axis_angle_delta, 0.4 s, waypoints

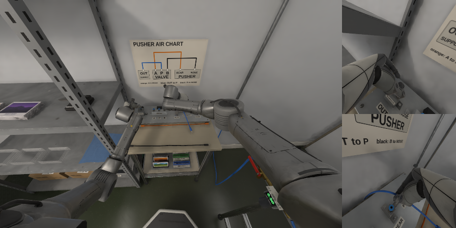R 830 -24 108, 31 13 -94, 46 -89 3, 0, tips 17 43 135, 18 56 136, 7 49 67, -11 46 60. L 788 288 117, 69 -45 -56, -53 -85 2, 5, tips 17 -35 122, 19 -66 124, 7 -47 80, -11 -44 71. Base. Head 3 44. Camera 139 6 669, 71 4 -70, 5 -100 0

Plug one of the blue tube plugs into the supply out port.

right position: 0.2 0.4 4.2; rotation: -0.82 0.20 0.54 2.2; thumb: 0.1 1.5 -0.4; index: 0.2 -1.3 -0.4; middle: 0.0 0.0 0.0; ring: 0.0 0.0 0.0
left position: 0.0 0.0 0.0; gripper: 0.5; thumb: 0.0 0.0 0.0; index: 0.0 0.1 0.0; middle: 0.0 0.0 0.0; ring: 0.0 -0.1 -0.1
base: 0.0 0.0 0.0
